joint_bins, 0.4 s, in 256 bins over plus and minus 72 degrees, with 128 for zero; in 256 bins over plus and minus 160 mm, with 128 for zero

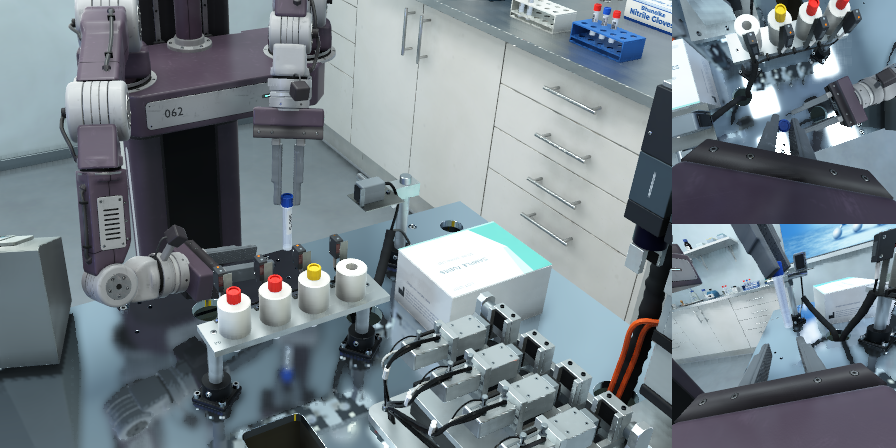R joints 20 92 65 61 89 21, 419 -77 79, -11 97 -20, 99 12 -1, 44. L joints -30 29 120 -1 10 2, 429 -26 192, 32 -18 -93, -49 -87 0, 19. Torso joints 730. Camera 1456 -546 840, -73 44 -52, 49 87 3

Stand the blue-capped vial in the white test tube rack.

129 124 132 127 128 128 102 133 121 100 127 163 132 0 128
